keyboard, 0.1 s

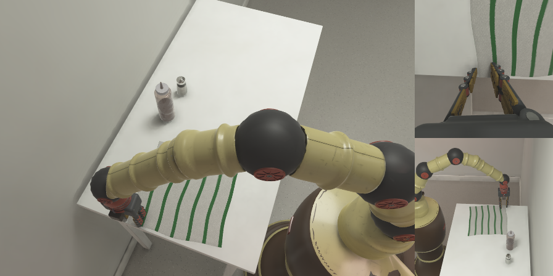R -231 967 261, -1 100 1, 96 1 -27, 36. Camera 1900, 0 87 49, 100 0 0

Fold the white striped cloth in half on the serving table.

> f2 s1
